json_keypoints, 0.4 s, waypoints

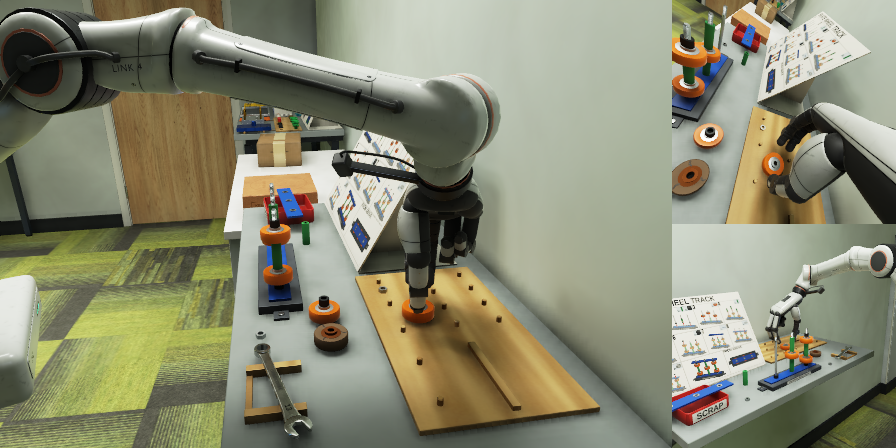R 706 -289 861, -2 0 -100, 64 77 -2, 56, tips 21 28 177, 34 105 178, 9 105 178, -14 57 94, -31 55 85. Base. Camera 313 -785 1192, 43 83 -35, 88 -47 -2
{"arm": {"points": [708.9, -288.1, 981.0, 682.0, -318.0, 861.6, 730.7, -259.1, 860.3], "thumb": [21.0, 27.5, 176.6], "index": [33.7, 105.2, 177.8], "middle": [8.9, 105.3, 178.0], "ring": [-14.2, 57.0, 94.1], "little": [-30.7, 55.2, 84.6]}, "base": [0.0, 0.0, 0.000]}

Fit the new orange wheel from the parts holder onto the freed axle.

{"arm": {"points": [709.8, -287.7, 951.1, 683.3, -318.4, 831.9, 731.8, -259.7, 830.4], "thumb": [21.1, 27.6, 176.6], "index": [33.7, 105.3, 177.8], "middle": [8.9, 105.4, 178.0], "ring": [-14.3, 57.4, 93.8], "little": [-30.4, 55.7, 84.4]}, "base": [0.0, -0.1, 0.000]}
